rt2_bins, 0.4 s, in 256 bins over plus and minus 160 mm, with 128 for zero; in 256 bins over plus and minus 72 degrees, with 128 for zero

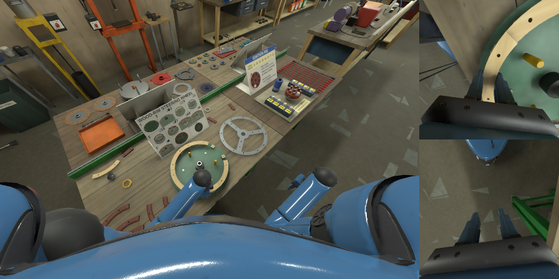R 270 -441 102, 0 0 -100, 77 64 0, 40. L 286 25 58, 0 0 -100, 98 18 0, 26. Base. Camera 101 -1 848, 55 -1 -83, -2 -100 0

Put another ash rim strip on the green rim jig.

0 128 128 128 128 128 128 146 130 128 122 128 128 128 255 128 128 128
